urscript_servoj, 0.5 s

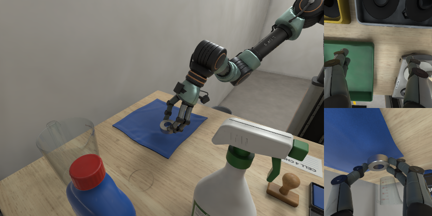R joints 29 31 89 15 -93 -60, 620 -483 66, 41 -27 -87, 57 82 1, 42, tips 0 -30 145, 12 30 147, -12 27 147. L joints 57 0 58 0 -115 90, 657 237 89, 0 0 -100, 0 -100 0, 126, tips 0 75 145, 12 -74 147, -12 -74 147. Torso joints 721. Camera 981 -242 395, -67 -51 -53, -60 80 -1
servoj([0.5061, 0.5390, 1.5619, 0.2660, -1.6189, -1.0467]) # right
rq_move(170) # right
set_thumb([0.000, -0.030, 0.145]) # right
set_index([0.012, 0.030, 0.147]) # right
set_middle([-0.012, 0.027, 0.147]) # right
servoj([0.9897, 0.0003, 1.0205, 0.0003, -2.0095, 1.5716]) # left
rq_move(0) # left
set_thumb([0.000, 0.075, 0.145]) # left
set_index([0.012, -0.074, 0.147]) # left
set_middle([-0.012, -0.074, 0.147]) # left
set_torso([0.721])

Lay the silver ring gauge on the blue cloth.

servoj([0.2469, 0.7678, 1.7266, 0.4377, -1.5028, -0.7729]) # right
rq_move(199) # right
set_thumb([0.000, -0.006, 0.136]) # right
set_index([0.012, 0.005, 0.139]) # right
set_middle([-0.012, 0.009, 0.142]) # right
servoj([0.9926, 0.0012, 1.0117, 0.0007, -2.0039, 1.5710]) # left
